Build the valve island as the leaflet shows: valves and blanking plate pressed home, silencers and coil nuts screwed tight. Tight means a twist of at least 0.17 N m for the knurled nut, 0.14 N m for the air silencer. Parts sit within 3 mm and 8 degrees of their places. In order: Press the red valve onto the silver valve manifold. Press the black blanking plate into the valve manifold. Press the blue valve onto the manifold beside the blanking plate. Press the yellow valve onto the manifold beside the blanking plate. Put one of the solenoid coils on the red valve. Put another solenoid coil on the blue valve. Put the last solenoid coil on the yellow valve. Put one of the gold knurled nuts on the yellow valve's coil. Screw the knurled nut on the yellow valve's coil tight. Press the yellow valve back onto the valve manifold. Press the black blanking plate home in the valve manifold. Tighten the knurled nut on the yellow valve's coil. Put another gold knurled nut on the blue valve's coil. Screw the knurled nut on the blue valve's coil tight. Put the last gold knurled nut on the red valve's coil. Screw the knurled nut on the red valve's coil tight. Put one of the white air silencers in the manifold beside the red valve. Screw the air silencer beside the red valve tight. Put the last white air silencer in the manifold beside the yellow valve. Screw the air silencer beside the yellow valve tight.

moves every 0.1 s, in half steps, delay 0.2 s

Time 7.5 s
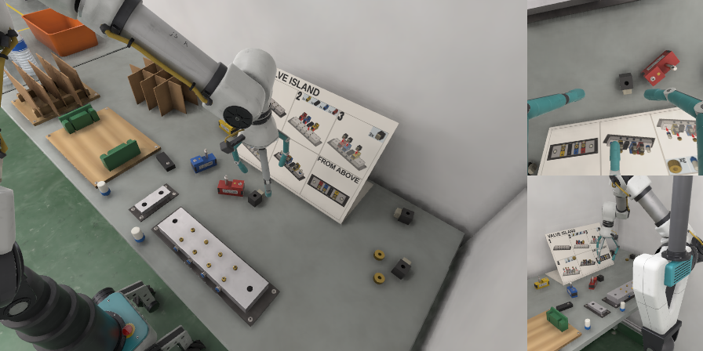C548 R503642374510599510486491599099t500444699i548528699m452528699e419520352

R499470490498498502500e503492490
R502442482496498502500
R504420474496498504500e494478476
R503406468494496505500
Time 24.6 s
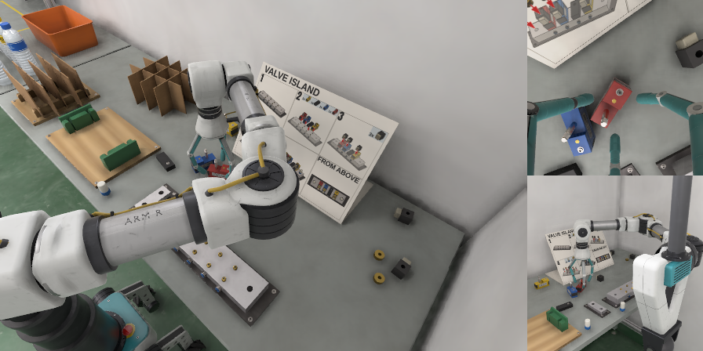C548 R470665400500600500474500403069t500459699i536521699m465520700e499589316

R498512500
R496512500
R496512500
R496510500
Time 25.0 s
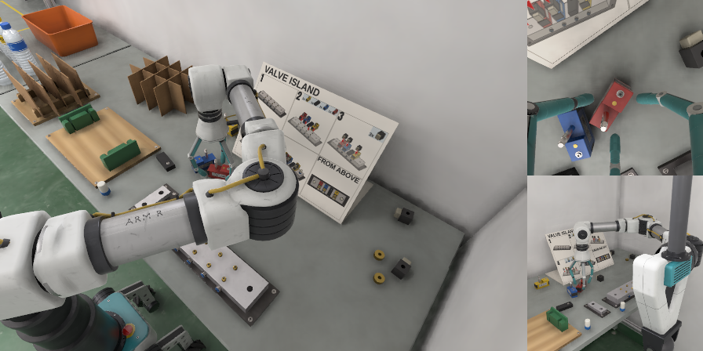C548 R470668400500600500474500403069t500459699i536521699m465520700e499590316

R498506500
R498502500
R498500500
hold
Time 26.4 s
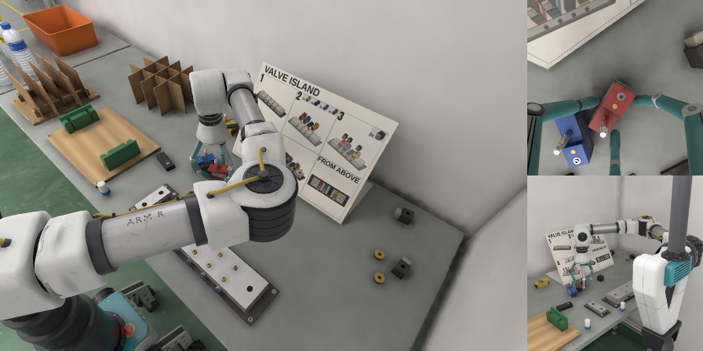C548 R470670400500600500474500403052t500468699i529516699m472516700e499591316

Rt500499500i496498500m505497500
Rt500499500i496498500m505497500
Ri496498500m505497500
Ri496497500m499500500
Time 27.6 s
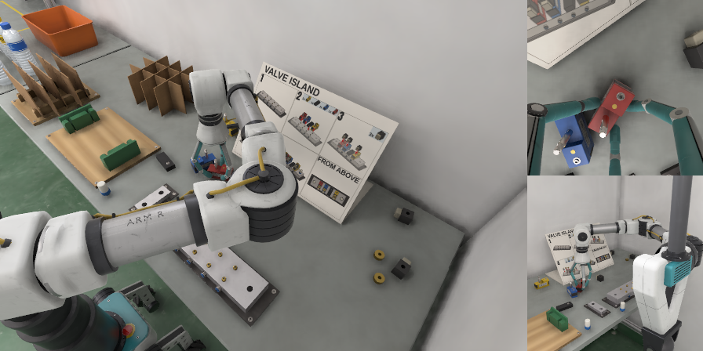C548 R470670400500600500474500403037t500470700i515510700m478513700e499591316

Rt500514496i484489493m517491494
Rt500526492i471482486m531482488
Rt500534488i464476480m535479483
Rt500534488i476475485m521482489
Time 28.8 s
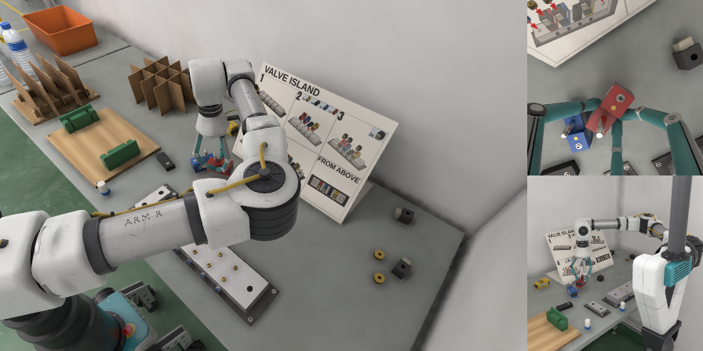C548 R471659398500600500480500402019t500471699i501508697m493507696e500586313

R488458429498464500500
R485476427500460500500i488469487m515479490
R486486429500458500500i489468488m514479491
R488490431500458500500
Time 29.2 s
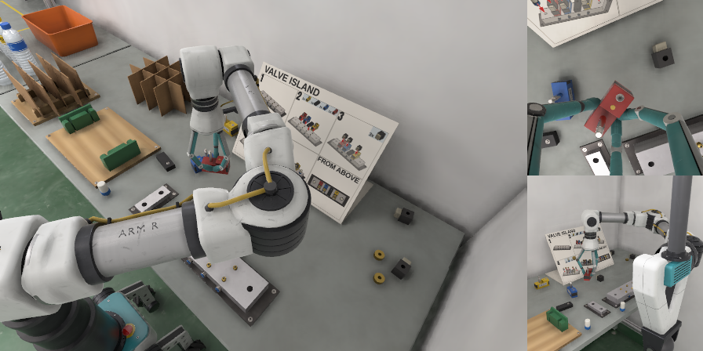C548 R470650386500600500500500400018t500471699i501507696m492507696e502583303

R488492431498456500500i490467488m512479491
R486494429498456500500e504498435
R482494429498456500500i490468488m511478492
R479494428500456500500
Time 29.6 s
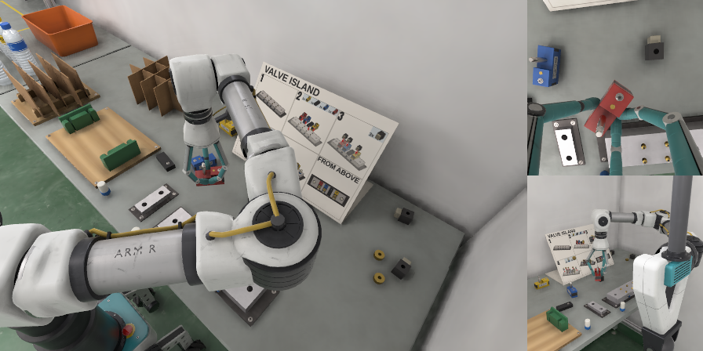C548 R468649373500600500527500404018t500470699i501506697m492506696e503583292

R477498428500456500500t500537487i491469488m510477491
R477498428500456500500
R475496428498456500500i492470489m509476491
R475504428500456502500
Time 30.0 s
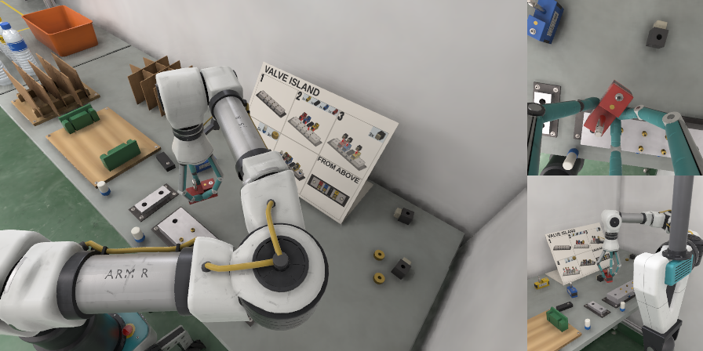C548 R464649360500600501552500415018t500469699i501506697m492505696e503584281

R473518426503456506500
R476528434505462506500
R479528446505470506500
R485520465502480504500
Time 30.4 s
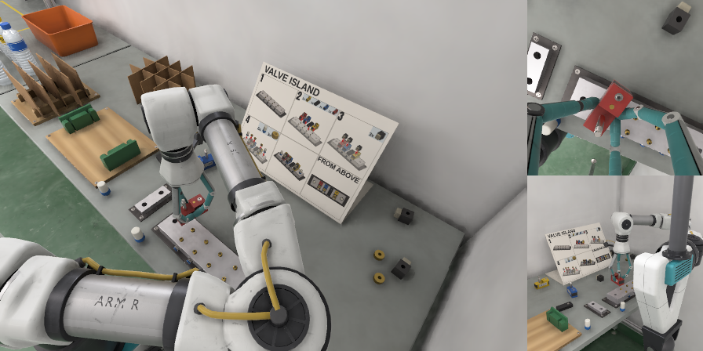C548 R460652348498600502573503431018t500469699i501506697m492505696e502586268

R491510485
hold
hold
hold
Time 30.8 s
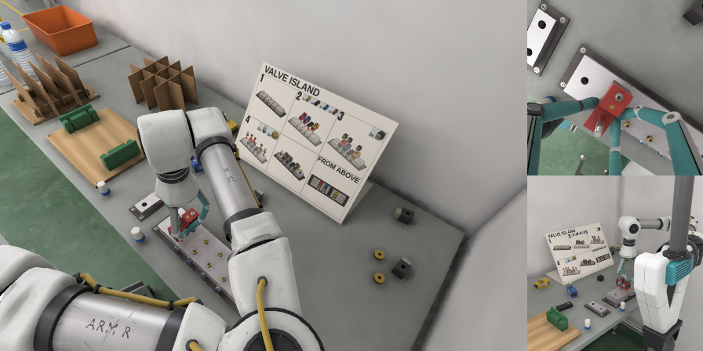C548 R458655343496600503578505438018t500469699i501506697m492505696e500588262

hold
R498500500
R498504500500500498500t500539487i493471490
R498506502500498498500
R498506502500498496500
R498508502500496496500
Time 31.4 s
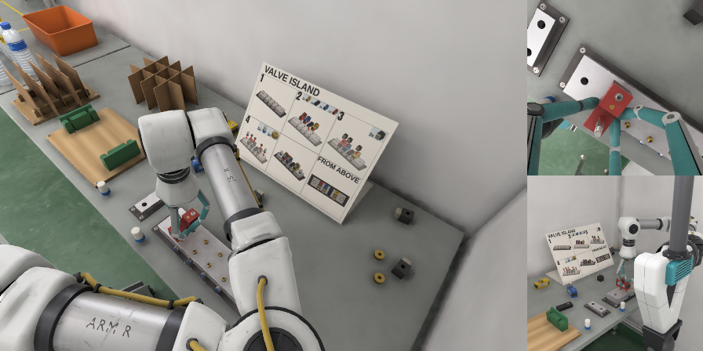C548 R458656343497600503578504438018t500469699i501506697m492505696e500588263

R498508502
R498508502
R498506502
R498504500
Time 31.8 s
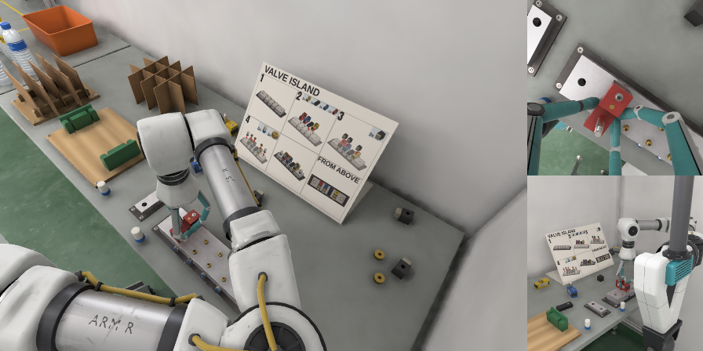C548 R459658344498600502580503440018t500469699i501506697m492505696e501589264

R496502500
R496502498
R496502498
R496502498
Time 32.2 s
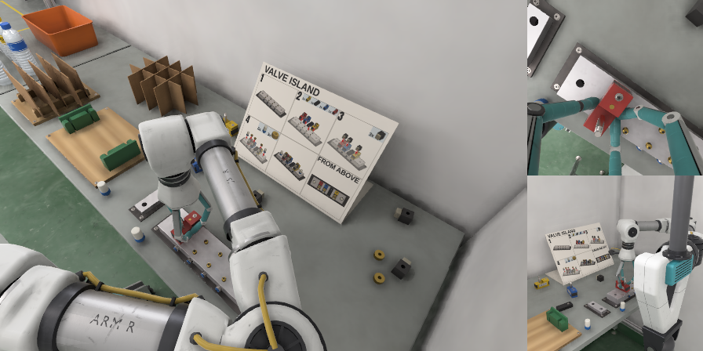C548 R459659344498600502580503440018t500469699i501506697m492505696e501589264

R496504500
hold
R498496500
hold
Rt500539486i494471491m509477492
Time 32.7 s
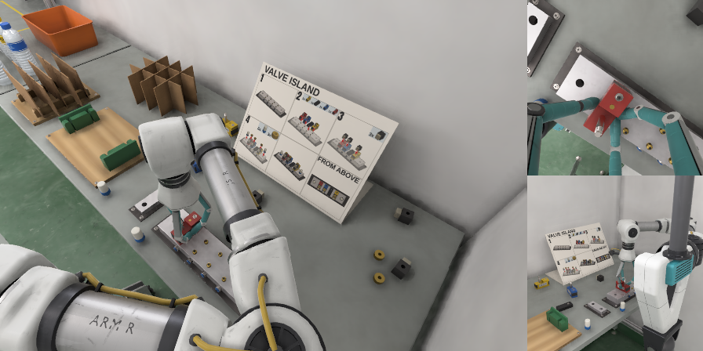C548 R459659344498600502580503440018t500469699i501506697m492505696e501589264

hold
hold
hold
hold
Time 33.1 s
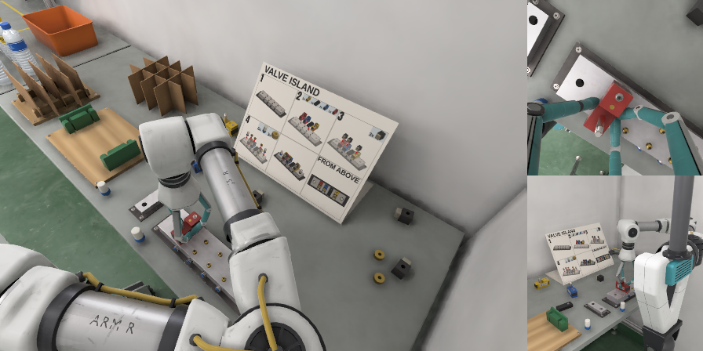C548 R459659344499600502580503440018t500469698i501506697m492505696e501589264

R496500500
R496502500
R496506500
hold
R498504500
R496502500500500498500
R496498500
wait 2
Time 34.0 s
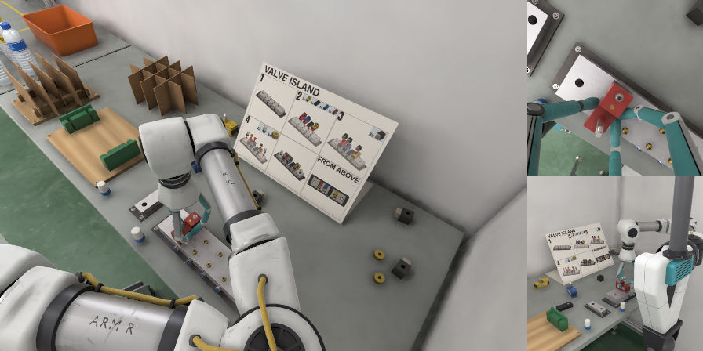C548 R459660344499600502580502440018t500469698i501506697m492505696e501590264

R494496501
hold
R494500503
hold
R496502500
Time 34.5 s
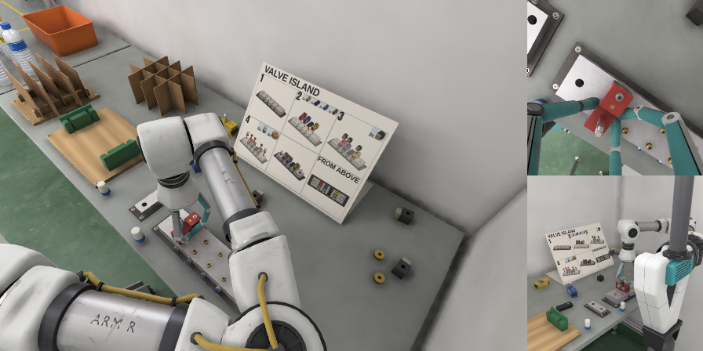C548 R459659344499600502580502440018t500469698i501506697m492505696e501590264

R494504503
hold
R496504500
R498504500
hold
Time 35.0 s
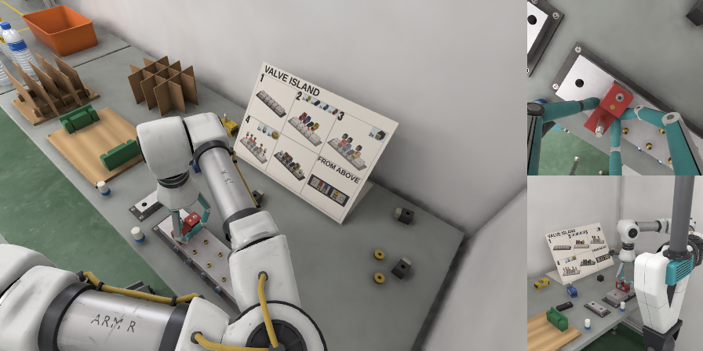C548 R459660344500600502580502440018t500470698i501506697m492506696e501590265

R496502500
R496500502
R498498504
hold
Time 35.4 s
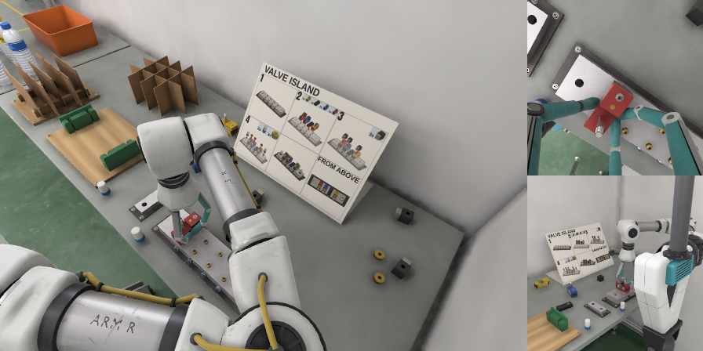C548 R459660344499600502580502440018t500470698i501506697m492505696e501590264

R498498502
R498496500
R498498502
R498500502
R498502502
R498502500
R498504500
hold
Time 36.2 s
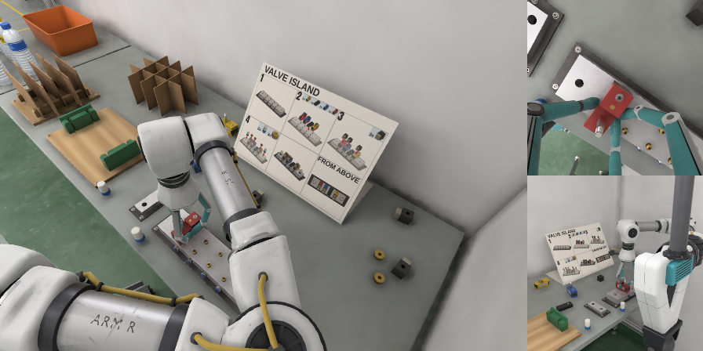C548 R459660344499600502580502440018t500470698i501506697m492505696e501590264

R500500500
hold
R500498498500500500500
R496496496
R496498498
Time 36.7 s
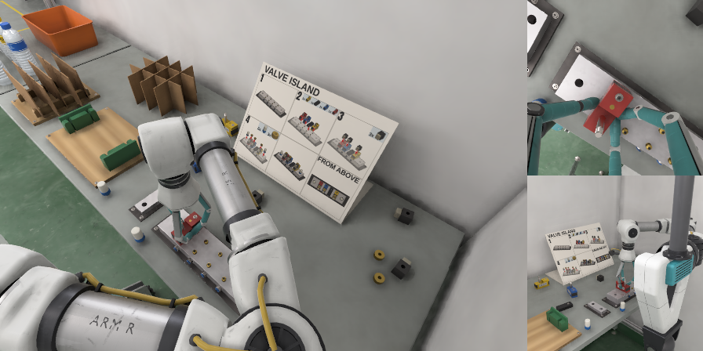C548 R459660344499600502580502440018t500469698i501506697m492505696e501590264

R496500498
R498502498
hold
R496502496
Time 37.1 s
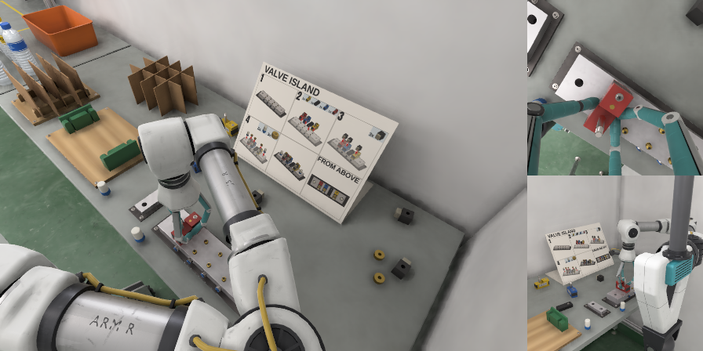C548 R459660344499600503580502440018t500469698i501506697m492505696e501590263

R496502498
R496504500
hold
R496506500
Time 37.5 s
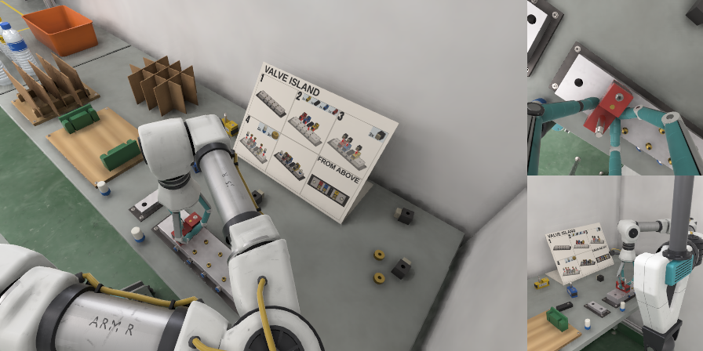C548 R459660344499600503580502440018t500469698i501506697m492505696e501590263

hold
R496506500500500500500
R496506500500500502500
R498508500
R498508498502500502500
R498510498
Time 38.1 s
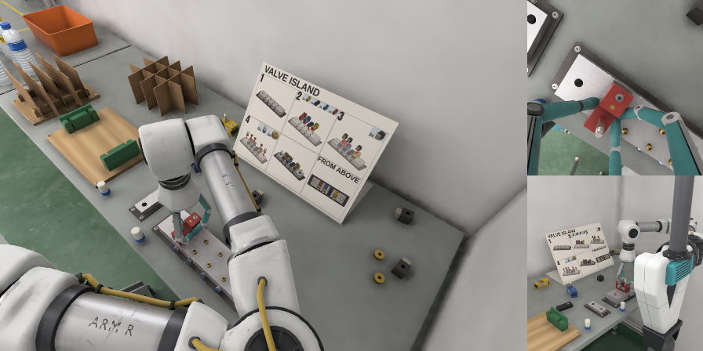C548 R459660344498600503580503440018t500469698i501506697m492505696e500590263

R496510500500500502500
R498512500500500502500
R498512500500500504500
R498512498502500504500
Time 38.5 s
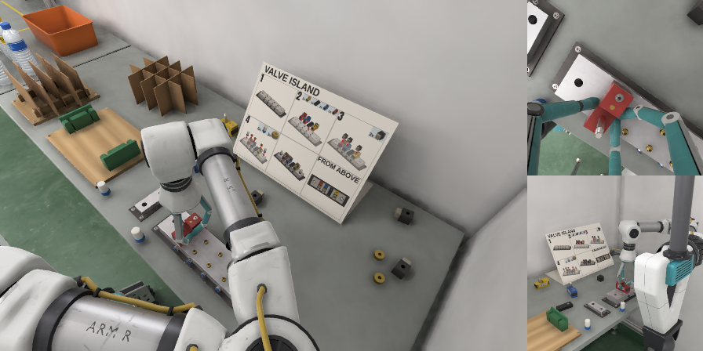C548 R459660344497600504580505440018t500469698i501506697m492505696e500591261

R498512500502498504500
R498514500500498504500
R498510500500498504500
R496512500501500506500
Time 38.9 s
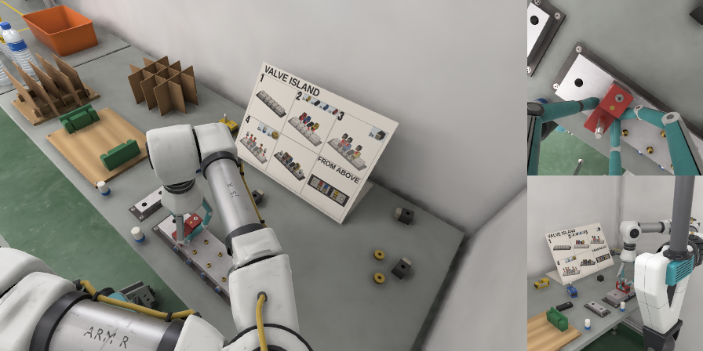C548 R459661344494600506580508441018t500469698i501506697m492505696e499591259

R496512500i496471491m510477491
R496514498500500504500
hold
Rt500537489i473479482m527484485
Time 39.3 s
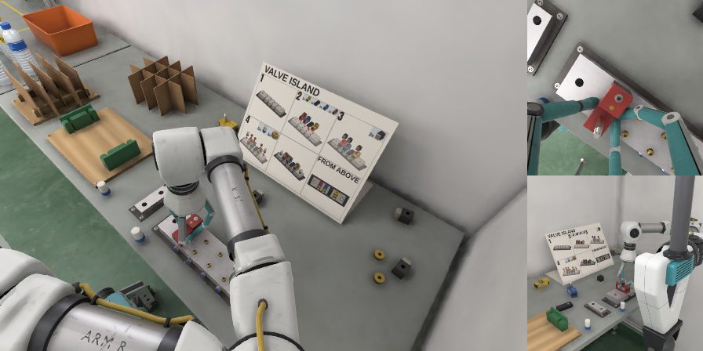C548 R459661344492599506580511441018t500469698i501506696m492505696e499591257

R496514500
R498498500500500500500
Ri474478483m526483486
Rt500535489
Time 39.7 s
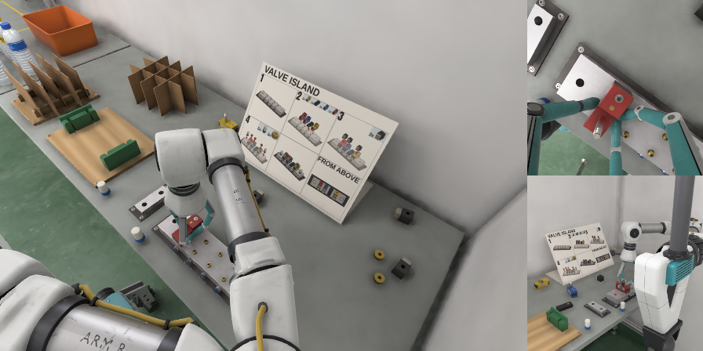C548 R459662344491599507580511441018t500470698i500507696m493506695e499592257

hold
hold
hold
R498504498498500496500
R498508500495500494500
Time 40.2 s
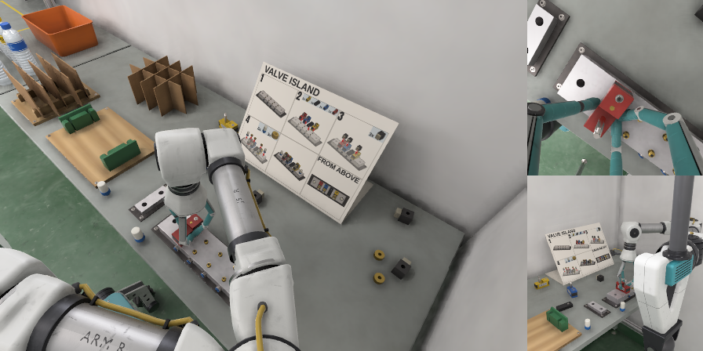C548 R459661344491599507580512441019t500470698i500507696m493507696e499591256

R498512500495500494500
R498514500493500495500
R498516500493500495500
R498516500493500495500
